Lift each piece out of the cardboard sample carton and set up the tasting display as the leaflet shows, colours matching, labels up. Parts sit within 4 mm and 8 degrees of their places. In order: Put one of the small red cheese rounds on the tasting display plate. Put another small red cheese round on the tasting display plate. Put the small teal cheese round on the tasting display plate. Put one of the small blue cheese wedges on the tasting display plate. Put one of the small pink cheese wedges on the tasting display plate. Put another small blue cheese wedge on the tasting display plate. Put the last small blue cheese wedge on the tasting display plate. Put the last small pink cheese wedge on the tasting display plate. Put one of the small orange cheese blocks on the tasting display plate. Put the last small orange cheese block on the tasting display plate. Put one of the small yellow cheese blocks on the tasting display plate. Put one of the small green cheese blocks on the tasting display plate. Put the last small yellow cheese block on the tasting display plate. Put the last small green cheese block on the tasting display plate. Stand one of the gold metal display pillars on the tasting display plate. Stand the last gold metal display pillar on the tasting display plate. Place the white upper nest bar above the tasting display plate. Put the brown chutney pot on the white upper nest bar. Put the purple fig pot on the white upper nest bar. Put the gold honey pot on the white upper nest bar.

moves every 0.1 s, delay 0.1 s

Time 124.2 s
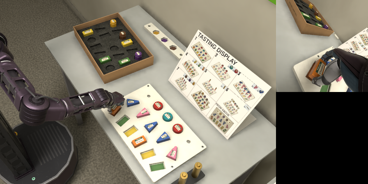C552 R474775441500600500555500583053t513506604i520571605m505571605r491536547l482535543e414702386

hold
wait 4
R500505502
R500510502499500501500
R500513501
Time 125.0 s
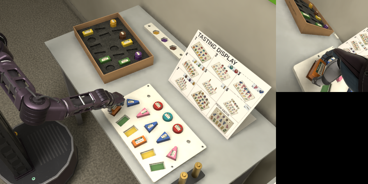C552 R474777442500600500555500583053t513506604i520571605m505571605r491536547l482535543e416702387

R499511501499500500500
R499507501
hold
hold
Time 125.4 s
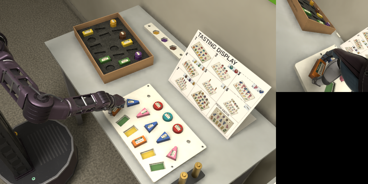C552 R475780442500600499555501583053t513506604i520571605m505571605r491536547l482535543e417702388

Rt500514499i500493500m500493499
R499499501t500505500i500498500m500498500
Rt500499500i500501500m500501500
R499497501t500497500i500503500m500503500
R499486501t500495500i500505500m500505500
R498474503t500492500i500510500m500509500r500500503l500500502
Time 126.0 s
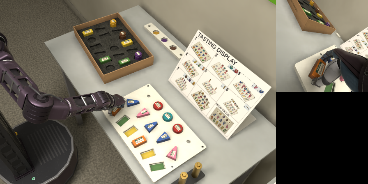C552 R475780442500600499555501583058t513503604i520574605m505574605r491536547l482535543e417702388

R494463512500502500500t500494500i500507500m500507500r500499503l500499503
R490460524500503500500t500497500r500498506l500498505
R486468538500505500500r500500503l500499503
R483482548500505500500t500501500r500500503l500500503
